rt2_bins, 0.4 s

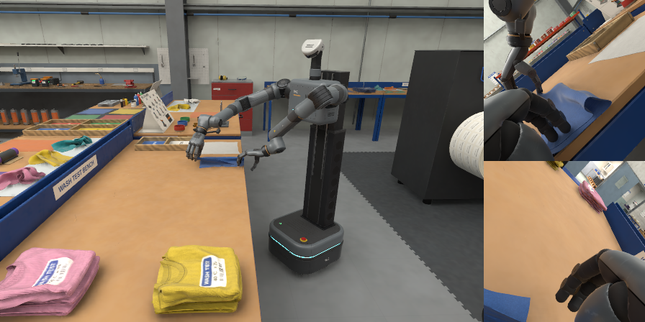R 766 -156 50, 18 -2 -98, 75 64 13, 37, tips 17 20 123, 26 74 124, 6 74 124, -15 74 121. L 527 -12 0, 29 -29 -91, -64 65 -41, 63, tips 17 -7 123, 27 -86 124, 6 -87 125, -16 -86 121. Base. Camera 1422 1278 606, -52 -78 -35, -83 55 1

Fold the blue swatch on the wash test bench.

0 130 126 129 128 127 127 158 128 128 128 128 128 128 128 128 128 128 128 128 129 127 128 128 128 128 94 128 128 128 128 128 128 128 129 128 128 128 128 128 128 128
